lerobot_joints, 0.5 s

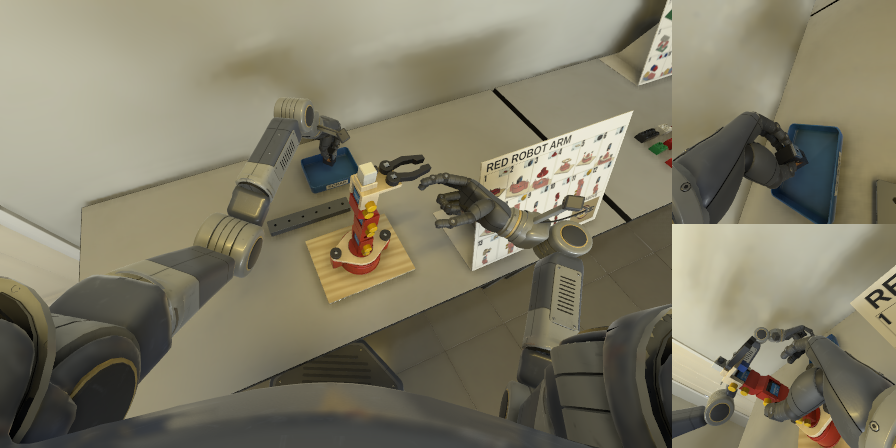R joints 96 18 -74 89 108 -86 4, 403 -175 985, -20 98 1, 98 20 0, 74, tips 15 2 125, 23 91 126, 7 92 126, -10 40 66, -21 39 60. L joints -7 49 -11 43 17 -55 -13, 678 40 824, 0 -1 -100, -90 44 0, 19, tips 15 -28 124, 23 -62 125, 6 -62 125, -10 -43 56, -22 -42 51. Torso joints 597. Base. Head 2 61. Camera 99 1 1440, 48 2 -88, 3 -100 0
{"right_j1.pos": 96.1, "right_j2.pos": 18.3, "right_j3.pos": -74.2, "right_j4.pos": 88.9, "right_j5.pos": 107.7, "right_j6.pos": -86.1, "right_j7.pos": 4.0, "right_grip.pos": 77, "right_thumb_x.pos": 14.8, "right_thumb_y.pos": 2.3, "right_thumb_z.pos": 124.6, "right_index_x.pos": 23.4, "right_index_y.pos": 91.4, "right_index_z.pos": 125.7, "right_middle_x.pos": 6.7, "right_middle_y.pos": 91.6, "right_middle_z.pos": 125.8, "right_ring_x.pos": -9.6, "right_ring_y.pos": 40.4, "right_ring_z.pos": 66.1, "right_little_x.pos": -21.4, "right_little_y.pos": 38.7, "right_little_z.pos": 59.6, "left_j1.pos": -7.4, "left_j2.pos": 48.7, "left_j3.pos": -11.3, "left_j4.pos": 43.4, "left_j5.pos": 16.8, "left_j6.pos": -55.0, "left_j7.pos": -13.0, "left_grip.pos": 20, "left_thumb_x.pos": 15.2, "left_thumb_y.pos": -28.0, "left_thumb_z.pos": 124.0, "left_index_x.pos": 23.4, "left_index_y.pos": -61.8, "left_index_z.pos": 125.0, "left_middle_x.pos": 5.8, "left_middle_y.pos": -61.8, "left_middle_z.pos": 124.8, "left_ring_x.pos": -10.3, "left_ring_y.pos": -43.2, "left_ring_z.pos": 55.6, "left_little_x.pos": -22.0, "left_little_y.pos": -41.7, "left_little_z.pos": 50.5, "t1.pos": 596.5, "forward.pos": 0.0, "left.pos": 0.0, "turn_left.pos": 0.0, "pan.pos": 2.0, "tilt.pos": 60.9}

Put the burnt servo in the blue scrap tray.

{"right_j1.pos": 96.1, "right_j2.pos": 18.3, "right_j3.pos": -74.2, "right_j4.pos": 88.9, "right_j5.pos": 107.7, "right_j6.pos": -86.1, "right_j7.pos": 4.0, "right_grip.pos": 78, "right_thumb_x.pos": 14.8, "right_thumb_y.pos": 2.1, "right_thumb_z.pos": 125.0, "right_index_x.pos": 23.4, "right_index_y.pos": 91.3, "right_index_z.pos": 125.7, "right_middle_x.pos": 6.7, "right_middle_y.pos": 91.8, "right_middle_z.pos": 125.8, "right_ring_x.pos": -9.6, "right_ring_y.pos": 40.4, "right_ring_z.pos": 66.2, "right_little_x.pos": -21.3, "right_little_y.pos": 38.7, "right_little_z.pos": 59.6, "left_j1.pos": -8.3, "left_j2.pos": 48.1, "left_j3.pos": -11.0, "left_j4.pos": 35.9, "left_j5.pos": 18.2, "left_j6.pos": -46.9, "left_j7.pos": -15.9, "left_grip.pos": 4, "left_thumb_x.pos": 17.0, "left_thumb_y.pos": -47.0, "left_thumb_z.pos": 118.2, "left_index_x.pos": 22.6, "left_index_y.pos": -52.9, "left_index_z.pos": 122.0, "left_middle_x.pos": 5.4, "left_middle_y.pos": -53.2, "left_middle_z.pos": 121.1, "left_ring_x.pos": -10.6, "left_ring_y.pos": -43.5, "left_ring_z.pos": 55.4, "left_little_x.pos": -21.5, "left_little_y.pos": -41.7, "left_little_z.pos": 50.4, "t1.pos": 596.5, "forward.pos": 0.2, "left.pos": 0.1, "turn_left.pos": 0.0, "pan.pos": 2.0, "tilt.pos": 60.9}
